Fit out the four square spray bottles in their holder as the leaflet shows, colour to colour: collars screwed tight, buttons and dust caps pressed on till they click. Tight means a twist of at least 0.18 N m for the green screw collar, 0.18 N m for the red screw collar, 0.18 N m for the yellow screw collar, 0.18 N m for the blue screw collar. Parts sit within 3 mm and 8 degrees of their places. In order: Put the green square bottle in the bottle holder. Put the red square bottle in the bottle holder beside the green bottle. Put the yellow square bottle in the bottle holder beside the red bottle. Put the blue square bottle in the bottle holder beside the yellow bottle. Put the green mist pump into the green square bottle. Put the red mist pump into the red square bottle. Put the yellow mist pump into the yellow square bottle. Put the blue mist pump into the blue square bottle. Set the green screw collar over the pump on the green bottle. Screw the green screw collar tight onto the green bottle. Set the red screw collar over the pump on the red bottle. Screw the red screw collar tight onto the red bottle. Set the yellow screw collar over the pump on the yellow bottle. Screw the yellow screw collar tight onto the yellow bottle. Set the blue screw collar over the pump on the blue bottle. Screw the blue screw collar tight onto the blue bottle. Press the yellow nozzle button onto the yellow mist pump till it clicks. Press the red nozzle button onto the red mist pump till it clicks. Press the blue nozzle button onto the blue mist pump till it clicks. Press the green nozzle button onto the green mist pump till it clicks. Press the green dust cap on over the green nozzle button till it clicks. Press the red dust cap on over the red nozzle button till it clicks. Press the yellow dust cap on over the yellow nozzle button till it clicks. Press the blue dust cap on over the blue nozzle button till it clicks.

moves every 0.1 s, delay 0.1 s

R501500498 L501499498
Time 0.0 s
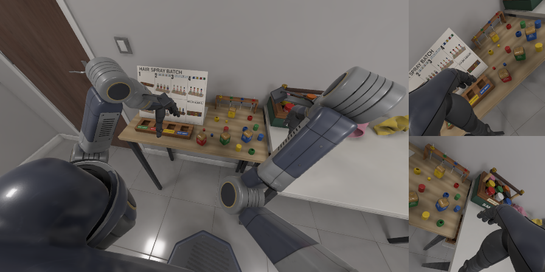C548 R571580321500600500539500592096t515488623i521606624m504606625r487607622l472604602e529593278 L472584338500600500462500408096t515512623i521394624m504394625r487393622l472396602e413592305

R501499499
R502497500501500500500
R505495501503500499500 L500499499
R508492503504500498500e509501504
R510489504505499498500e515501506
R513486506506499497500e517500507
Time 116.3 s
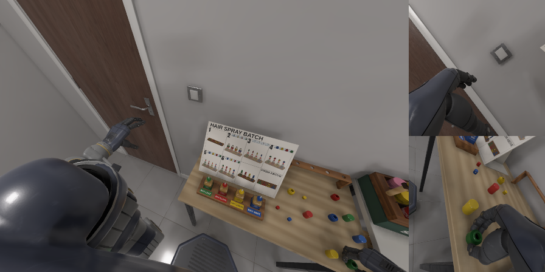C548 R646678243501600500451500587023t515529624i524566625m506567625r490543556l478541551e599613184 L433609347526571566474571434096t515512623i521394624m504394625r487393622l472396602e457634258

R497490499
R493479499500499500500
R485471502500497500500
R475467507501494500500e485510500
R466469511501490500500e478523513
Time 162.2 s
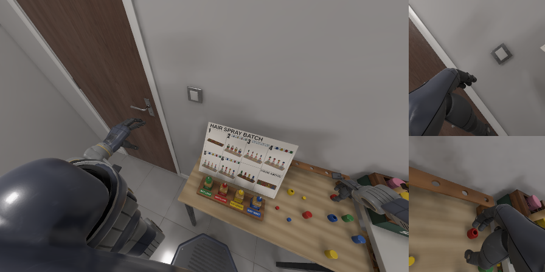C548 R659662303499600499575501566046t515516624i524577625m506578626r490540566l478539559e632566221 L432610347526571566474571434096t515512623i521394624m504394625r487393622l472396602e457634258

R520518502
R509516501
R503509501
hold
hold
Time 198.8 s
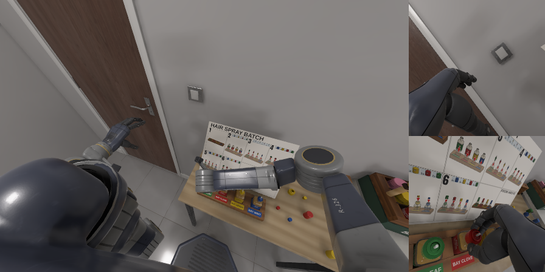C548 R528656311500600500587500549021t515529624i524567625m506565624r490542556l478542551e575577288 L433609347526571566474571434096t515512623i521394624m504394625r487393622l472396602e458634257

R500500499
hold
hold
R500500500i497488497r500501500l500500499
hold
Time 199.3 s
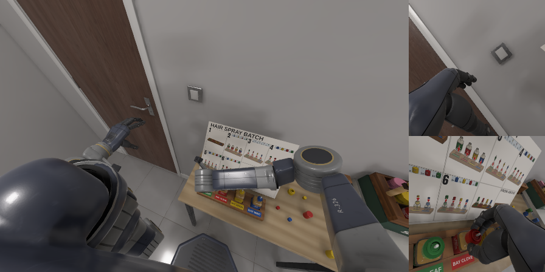C548 R528656311501600500587499549021t516529624i524567625m505564624r490542556l478542551e575577289 L433609347526571566474571434096t515512623i521394624m504394625r487393622l472396602e458634257

hold
R501501499500501500500t503518494i499489497m501494498
R501501499500504500500t502509498i499495499m500497499
R501501498500504500500t500499500i500501500m499500500
R501501498500488501500t500498500i500502500m500502500
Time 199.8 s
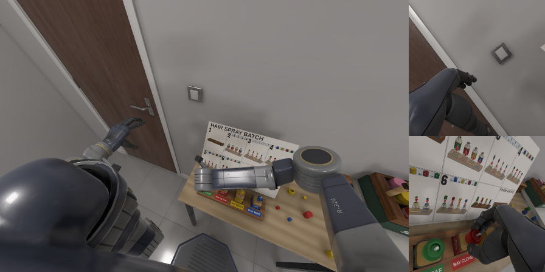C548 R528656311501600500589499546022t515529624i524567625m505565625r490543556l478542551e574577289 L433609347526571566474571434096t515512623i521394624m504394625r487393622l472396602e458634257

R501501499500469501500t500498500i500503500m500503500e517484499
R502501499501456500500t500497500i500504500m500504500
R502500499501450500500t500494500i500504500m500506500r500498502l501499502e529472495
R501499498500448500500t500493500m501505500r500497504l501498505e531468492
R501498498499448500500t500496500m501503501r500498506l500499504
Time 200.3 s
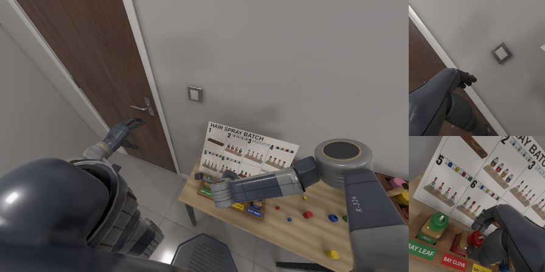C548 R528657311500600501538499592034t515523624i524573625m505571625r490542557l478541552e584569287 L433609347526571566474571434096t515512623i521394624m504394625r487393622l472396602e458634257

R501499498499448501500r500499505l500499502e541480479
R501499498500448501500l500500502e540487476
R501499499501448501500r500500502
R500499500501448501500r500500502
R499499500500448501500r500500502l501500502
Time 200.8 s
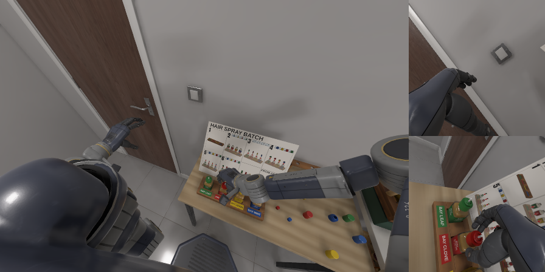C548 R528657311500600500443500582038t515520624i524573625m506573626r490540564l478540556e601556279 L432609347526571566474571434096t515512623i521394624m504394625r487393622l472396602e457634257

R499498501500448501500r500500502
R500498502500448501500l500500502e476485511
R500498501500448501500e486506509
R501499499499448500500e493522508
R501499499500448500500l501499501e495534508
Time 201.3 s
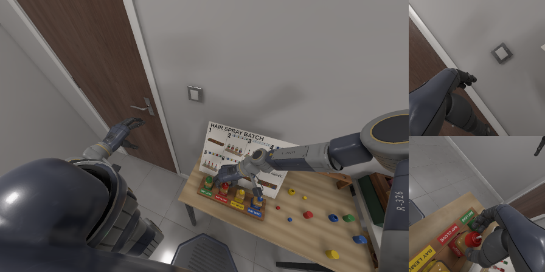C548 R528656311499600500400499497038t515520624i524573625m506573626r490540566l478540559e592545283 L433609347526571566474571434096t515512623i521394624m504394625r487393622l472396602e458634257

R501500499500448500500e491543509
R501501500500448499500e482542510 Le500501500
R500501500500449499500
R498500500500452500500
R497499499500470500500
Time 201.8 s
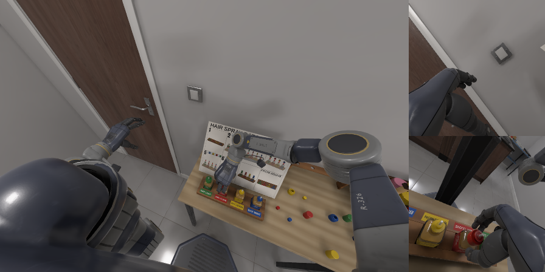C548 R529657311500600500447500415038t515520624i524573625m506573626r490540566l479539560e583563288 L432609347526571566474571434096t515512623i521394624m504394625r487393622l472396602e457634257

hold
R500499499500499500500
hold
hold
hold
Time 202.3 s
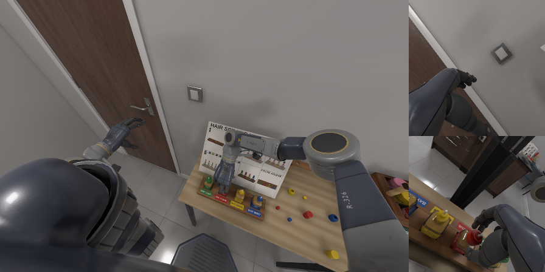C548 R529657311500600500463500407038t515520624i524573625m506573626r490540566l479539560e576564290 L433609347526571566474571434096t515512623i521394624m504394625r487393622l472396602e457634257

hold
hold
R500499497
hold
hold
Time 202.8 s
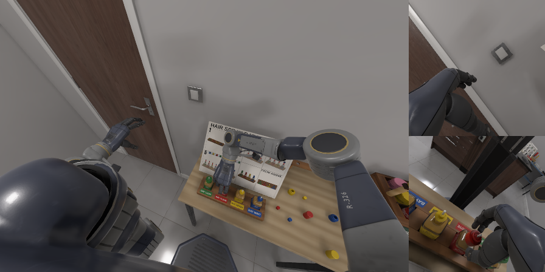C548 R528656311500600499463499407038t515520624i524573625m506573626r490540566l479539560e576564290 L433609347526571566474571434096t515512623i521394624m504394625r487393622l472396602e458634257

hold
hold
R500500499500502500500t500505500i500495500m500495500
R501499499500504500500
R501499499500504500500i500495500m500494500
R501499499500505500500t500504500i500495500m500494500
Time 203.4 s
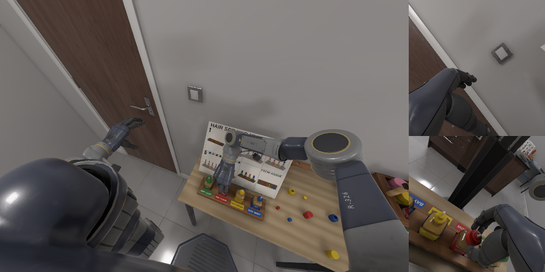C548 R528656311500600499459499409030t515524624i524569625m506568626r490540566l479539560e577564290 L433609347526571566474571434096t515512623i521394624m504394625r487393622l472396602e458634257

R501499498500507500500i500495500m500494500
R501499499500511500500t500504500i500495500m500499499
R501500499501528500500t500506499i500497499m500496498
R501500499501545500500t502520494i499492497m500490496r500501498l500501498
R501499499500553501500t504529489i497486495m499485494r500500497l501500497
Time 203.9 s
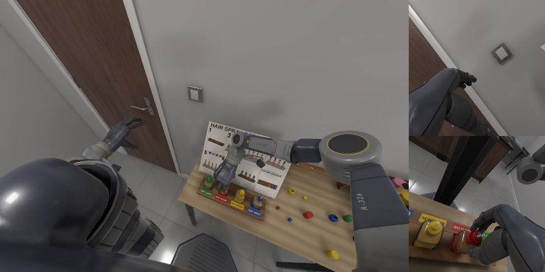C548 R529656311500600500431500427023t514526624i524565625m506565625r490540566l479539560e584563288 L433609347526571566474571434096t515512623i521394624m504394625r487393622l472396602e458634257

R501499499500555501500t505533486i497484494m499483492r500500497l501500497
R500499498500556500500t505532487i497483494r500500497l501500497
R499499498501556500500t505531487r500500497
R498499498501555500500r500500497l500500498
R498499498500553501500r500500497l500500498
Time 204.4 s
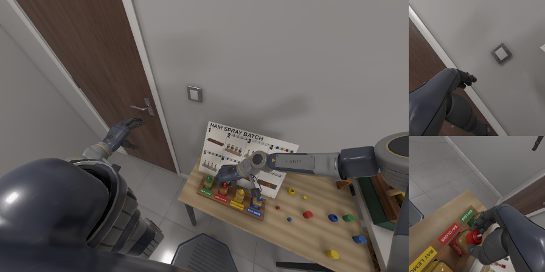C548 R528657311500600500403500523020t514529624i524564625m505564625r490540561l479539555e601553279 L432609347526571566474571434096t515512623i521394624m504394625r487393622l472396602e457634257

R498498499500547501500e468471513
R500498500501540500500r500501497l500501498e474486511
R501499500501537499500e482499509
R500499499501539499500e493514507
R500499498500541499500r500501499l500501499e504532504
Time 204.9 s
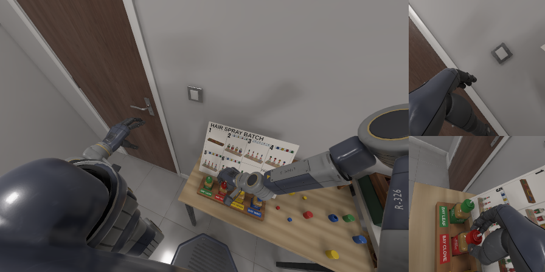C548 R528656311499600500451499587020t514529624i524565625m505564625r490540557l479540552e589542284 L433609347526571566474571434096t515512623i521394624m504394625r487393622l472396602e458634257

R500500498500539499500e511545501
R500500498500536500500e508549499
R500500498500535500500t506531487r499501499l500501499
R500499499500535499500
R500499499500535499500
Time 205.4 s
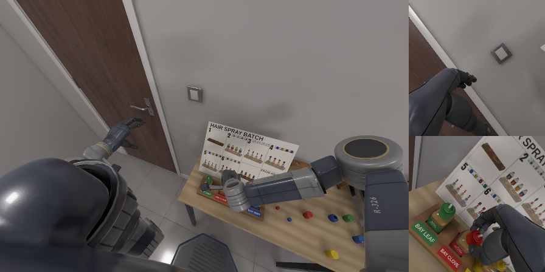C548 R528657310499600500520500598020t512529623i524564625m505564625r490542556l478542551e591563285 L432609347526571566474571434096t515512623i521394624m504394625r487393622l472396602e457634257

R500499499500534500500e479521506
R500499498500526500500t514531487m500482492r500501500
R501500498500490500500
Rt519531487m499480491
hold
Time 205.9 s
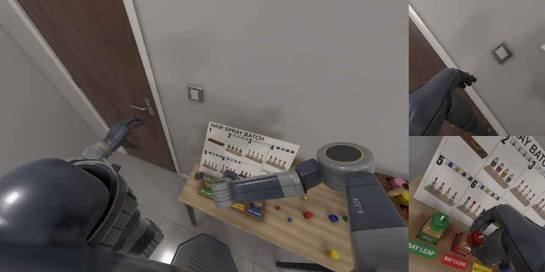C548 R529656310500600500542500591020t509529623i525563625m507565625r490543556l478542551e586571286 L433609347526571566474571434096t515512623i521394624m504394625r487393622l472396602e458634257

hold
hold
Rt516532486i496484494m498482492e502505498
Re508520492
Re514532486
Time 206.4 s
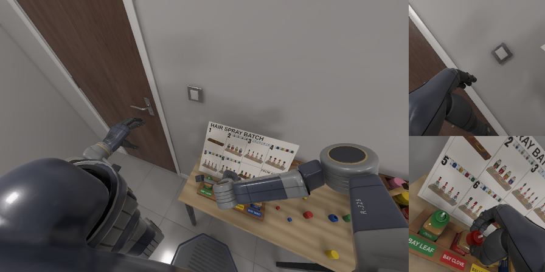C548 R528657310500600500541500591020t510529623i524563625m506565625r490543556l478542551e588571286 L433609347526571566474571434096t515512623i521394624m504394625r487393622l472396602e458634257

Re513538482
Rt517532486e511538480
Re507539478
Rt518533486e504539476
Re501537475
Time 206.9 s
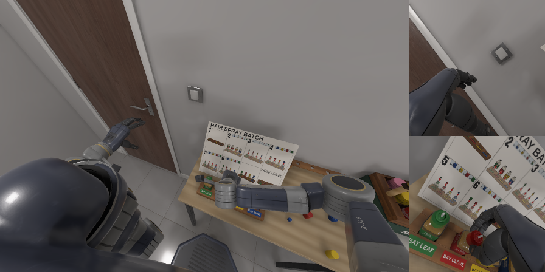C548 R528657310500600500541500591020t511529623i524563625m506565625r490543556l478542551e594590276 L433609347526571566474571434096t515512623i521394624m504394625r487393622l472396602e458634257

R500499499e497536475
Re494535474
Rt518533485e491533474
Re488531473
Re486529473
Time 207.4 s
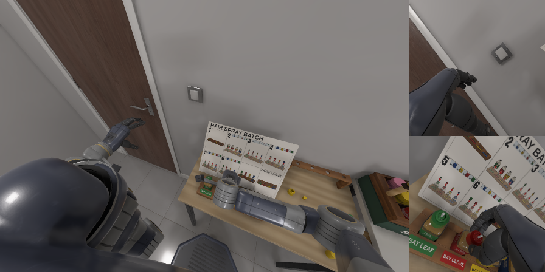C548 R528657311499600500541500591020t512528624i524563625m506565625r490543556l478542551e592609262 L432609347526571566474571434096t515512623i521394624m504394625r487393622l472396602e457634257

Re483527473
Re481525473
Re479523473
Re477521474
Re476518476
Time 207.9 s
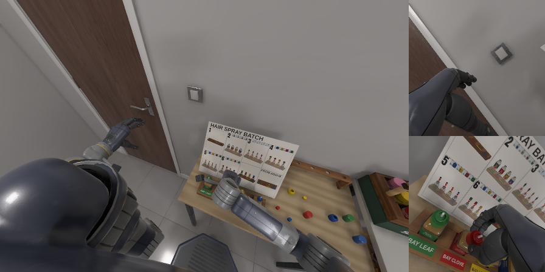C548 R528657311499600500541500591021t513528624i524563625m506564625r490543556l478542551e583624246 L433609347526571566474571434096t515512623i521394624m504394625r487393622l472396602e458634257

Re476514478
Ri496483493e477511480
Re479509483
Re481507486
Re483505488
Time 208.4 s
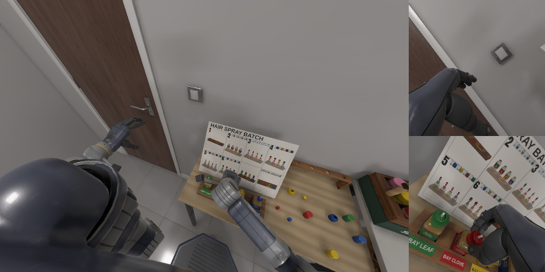C548 R528657311499600500541500591021t514528624i523564625m506564625r490543556l478542551e571631234 L433609347526571566474571434096t515512623i521394624m504394625r487393622l472396602e458634257

Rt513526490i498486495m499487494e486504490
R501500499t505509498i499495499m500495499
Rt500499500i500501500m500501500
Rt500498500i500502500m501502500
R501500499t501498500i500503500m500503500
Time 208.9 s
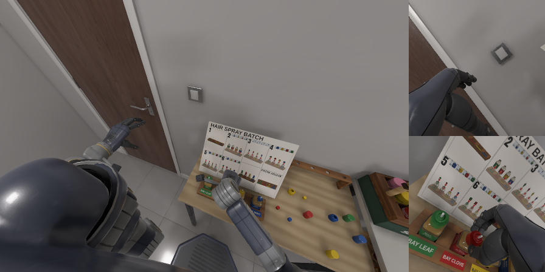C548 R529657311499600500541500591025t512526624i523566625m506566626r490543556l478542551e566633230 L433609347526571566474571434096t515512623i521394624m504394625r487393622l472396602e458634257

R501500499t501497500i500504500m500504500
R500498499t502489500i500511500m500511500r500500503l500498503
R500490498t502489500i500509500m500509500r500499504l500499503
R500482498t501494500r500498507l501498506
R503480499t501500500r500499504l501499503
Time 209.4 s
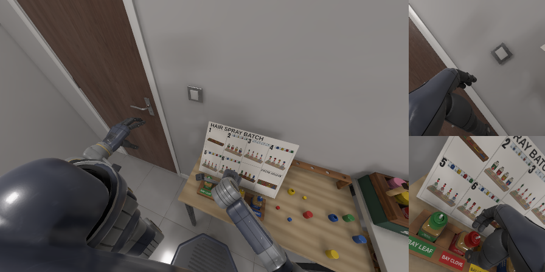C548 R529654311499600500542500591046t515515624i524576625m506576625r490542559l478541553e566633231 L433609347526571566474571434096t515512623i521394624m504394625r487393622l472396602e458634257

R509482498r500501503l501498503
R521483495500498500500r500500502l501499503
R532484491500496500500r500500502
R542487488500493500500
R549490487500490500500r500499501
